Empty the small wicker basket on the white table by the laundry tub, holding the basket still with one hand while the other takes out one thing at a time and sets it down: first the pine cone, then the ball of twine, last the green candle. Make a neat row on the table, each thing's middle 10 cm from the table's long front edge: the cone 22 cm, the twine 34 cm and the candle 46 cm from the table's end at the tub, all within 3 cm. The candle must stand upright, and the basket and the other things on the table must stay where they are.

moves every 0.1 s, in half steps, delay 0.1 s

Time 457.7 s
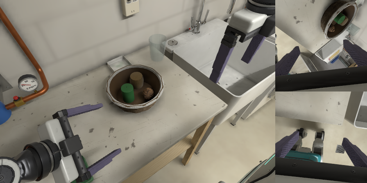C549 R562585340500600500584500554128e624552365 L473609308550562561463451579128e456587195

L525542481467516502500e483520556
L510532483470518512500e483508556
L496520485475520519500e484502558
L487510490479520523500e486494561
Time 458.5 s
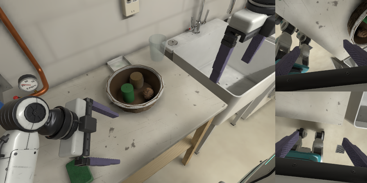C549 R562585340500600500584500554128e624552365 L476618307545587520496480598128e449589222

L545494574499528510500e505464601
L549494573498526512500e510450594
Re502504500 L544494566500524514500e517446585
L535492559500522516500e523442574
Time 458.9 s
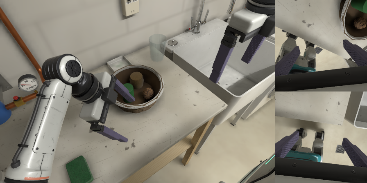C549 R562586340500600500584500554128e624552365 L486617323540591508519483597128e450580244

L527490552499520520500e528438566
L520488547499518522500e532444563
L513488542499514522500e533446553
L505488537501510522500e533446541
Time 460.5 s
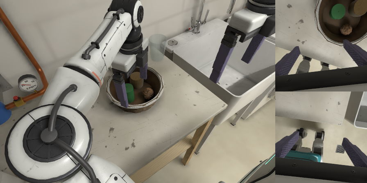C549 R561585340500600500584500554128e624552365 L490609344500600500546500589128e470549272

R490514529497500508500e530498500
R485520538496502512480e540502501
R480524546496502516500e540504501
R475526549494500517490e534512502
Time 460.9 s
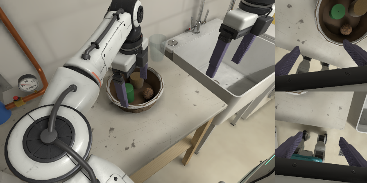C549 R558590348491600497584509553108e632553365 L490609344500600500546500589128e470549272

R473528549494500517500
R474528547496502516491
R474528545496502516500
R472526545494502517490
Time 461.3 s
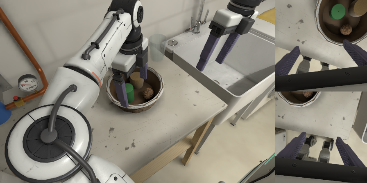C549 R553595358481598493583520552089e635557367 L490609344500600500546500589128e470549272

R472528545494502517500
R470530544496502516490
R470530542496502516500
R468528542494500515491
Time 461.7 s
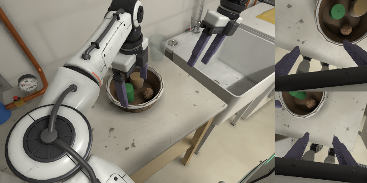C549 R547602368469594488580533550069e637564368 L490609344500600500546500589128e470549272

R468528542494500517500
R469530538496502516497
R471530539496502512500e498516502
R469530538497502510497e488512502 L500500500
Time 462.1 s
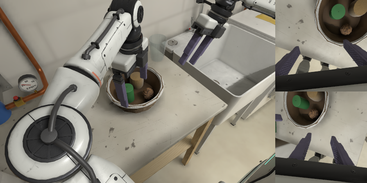C549 R539609378457589484576545547057e637572369 L490609344500600500546500589128e470549272

R467530538499502508500e479518503
R465534538499500508497
R463532535499500508500
R461534533499502508496
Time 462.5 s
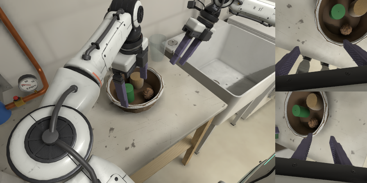C549 R531617386452586482573551546051e631576370 L490609344500600500546500589128e470549272

R460534531499502508500
R460534531497502508500
R464532530497502508500
R467528524499500506497
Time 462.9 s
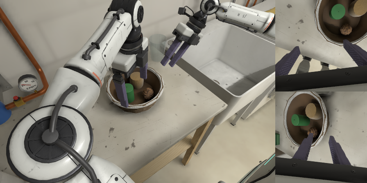C549 R523623392448583481571555544047e625580370 L490609344500600500546500589128e470549272

R476520517499500504500
R485512510
R493504505502502502500
hold
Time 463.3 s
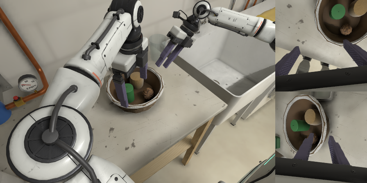C549 R519627396445581480569557544044e619583370 L490609344500600500546500589128e470549272

hold
hold
R498504500
R496508499
R492516497
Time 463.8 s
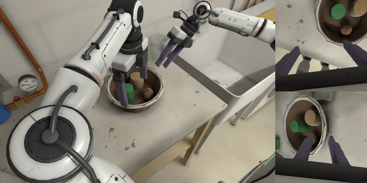C549 R519627396445581481569557544044e619583370 L490609344500600500546500589128e470549272

R488522496
R484526496
R484528496
R484528496
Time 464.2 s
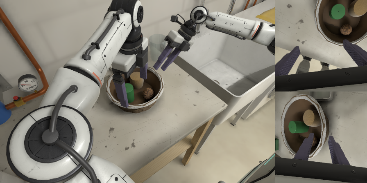C549 R516632395445581481569557544044e617585369 L490609344500600500546500589128e470549272

R484528496
R484526496
R486524496
R490518499
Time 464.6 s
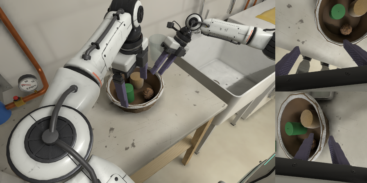C549 R513638394445581481569557544044e614588369 L490609344500600500546500589128e470549272

R494510499
hold
R498500500
hold
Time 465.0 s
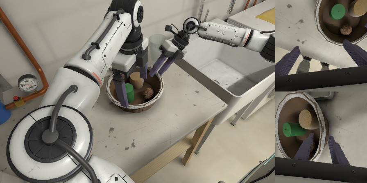C549 R511641394445581481569557544044e613589368 L490609344500600500546500589128e470549272

hold
R500500500500500500497
R500500500500500500496
hold
hold
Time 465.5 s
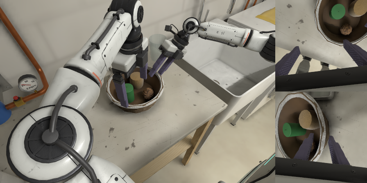C549 R511641394445581481569557544040e613589368 L490609344500600500546500589128e470549272

R500500500500500500497
hold
R500500500500500500497
hold
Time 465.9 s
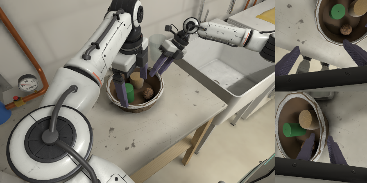C549 R511641394445581481569557544034e613589368 L490609344500600500546500589128e470549272

R500500500500500500497
hold
R500500500500500500497
hold
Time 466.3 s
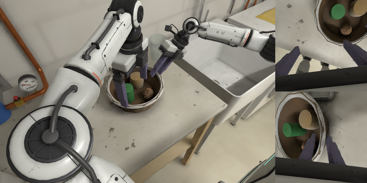C549 R511641394445581481569557544028e613589368 L490609344500600500546500589128e470549272

R500500500500500500497
hold
R500500500500500500497
hold
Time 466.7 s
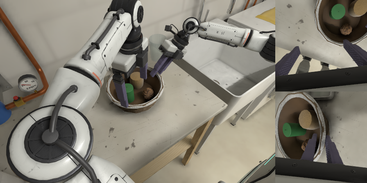C549 R511641394445581481569557544022e613589368 L490609344500600500546500589128e470549272

R500498500500500500497
hold
R498498500500500500497
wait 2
R500498498500500502496
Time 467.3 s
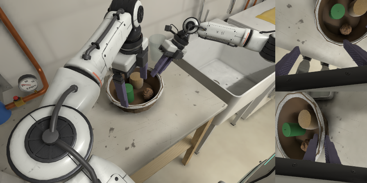C549 R511641394445581481569557544019e612589368 L490609344500600500546500589128e470549272

R500498498500500502508
hold
hold
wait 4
L503502506500498500500
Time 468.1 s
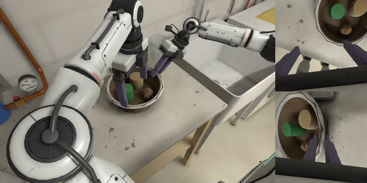C549 R511641394445581481569558544019e613589368 L490609344500600500546500589128e470549272

L506504515500498500490
L510508528500496500500
L515512536500496500481
L519516543500494500500
